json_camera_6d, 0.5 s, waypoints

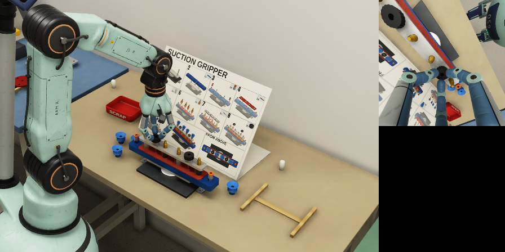R -101 24 1671, -2 81 58, -97 -17 20, 18, tips 0 -16 145, 14 10 145, -15 7 145. Base. Camera 1966, 2 -82 -58
{"arm": {"position": [-0.101, 0.024, 1.671], "rotation": [-0.261, 0.555, -0.790, -0.965, -0.170, 0.199], "gripper": 0.018, "thumb": [0.000, -0.016, 0.145], "index": [0.014, 0.010, 0.145], "middle": [-0.015, 0.007, 0.145]}, "base": [0.000, 0.000, 0.000]}

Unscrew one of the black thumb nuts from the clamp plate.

{"arm": {"position": [-0.100, 0.028, 1.674], "rotation": [0.488, 0.514, -0.705, -0.872, 0.264, -0.412], "gripper": 0.001, "thumb": [0.000, -0.011, 0.143], "index": [0.007, 0.004, 0.141], "middle": [-0.007, 0.004, 0.142]}, "base": [0.000, 0.000, 0.000]}
